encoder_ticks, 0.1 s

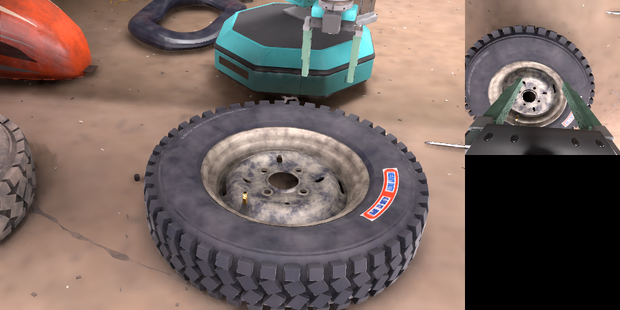R joints -63 14 7 26 -18 12 33, 320 434 259, -1 0 -100, -58 82 1, 80. Torso joints 97. Camera 1047 1081 714, -50 -66 -57, -80 60 1
1335,2202,2129,2345,1848,2182,2420,80,97

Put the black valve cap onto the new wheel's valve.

1367,2208,2148,2338,1796,2185,2318,80,97
